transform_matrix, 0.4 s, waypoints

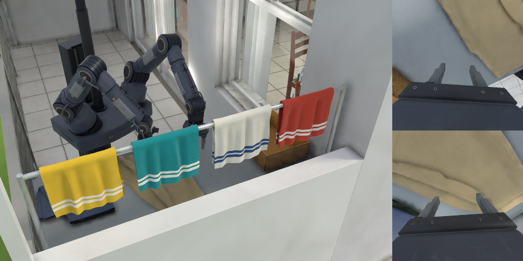R 463 -79 902, 6 -3 -100, 91 42 4, 91. L 548 142 943, 0 0 -100, -88 -47 0, 60. Base. Camera 1578 -907 2143, -56 57 -60, 72 70 0
right matrix: -0.420 0.905 0.063 0.463 0.906 0.422 -0.031 -0.079 -0.055 0.044 -0.998 0.902; gripper: 0.091
left matrix: 0.467 -0.884 0.002 0.548 -0.884 -0.467 -0.003 0.142 0.004 0.000 -1.000 0.943; gripper: 0.060
base: 0.000 0.000 0.000

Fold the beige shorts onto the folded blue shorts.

right matrix: -0.233 0.972 0.036 0.459 0.972 0.234 -0.020 -0.059 -0.028 0.030 -0.999 0.886; gripper: 0.100
left matrix: 0.249 -0.969 0.007 0.553 -0.968 -0.249 -0.007 0.146 0.008 -0.005 -1.000 0.943
